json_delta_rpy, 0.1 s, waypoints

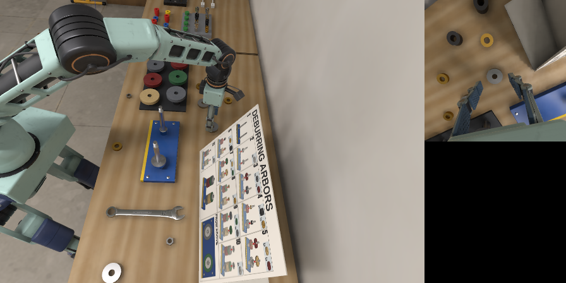R 528 350 56, 1 0 -100, -1 -100 0, 72. Base. Camera 600 -221 758, -6 56 -83, 97 23 9

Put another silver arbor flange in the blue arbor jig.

{"arm": {"position": {"x": 3.2, "y": 0.3, "z": -33.7}, "rotation": {"roll": 0.0, "pitch": 0.4, "yaw": 0.0}}}
